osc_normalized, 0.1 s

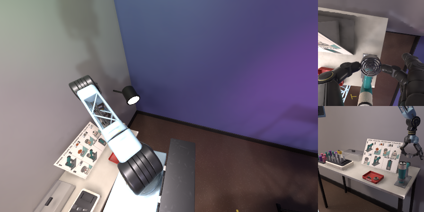R 668 -498 193, 1 -1 -100, 0 -100 1, 51, tips 0 -39 165, 30 94 176, 0 35 163, -30 98 175. Camera -43 126 1234, 15 -67 -73, -98 -21 0

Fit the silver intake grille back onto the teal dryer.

[-0.139, 0.009, 0.052, 0.026, 0.008, -0.002, 0.52, 0.000, 0.000, 0.000, 0.000, 0.000, 0.000, 0.000, 0.000, 0.000, 0.000, 0.000, 0.000]
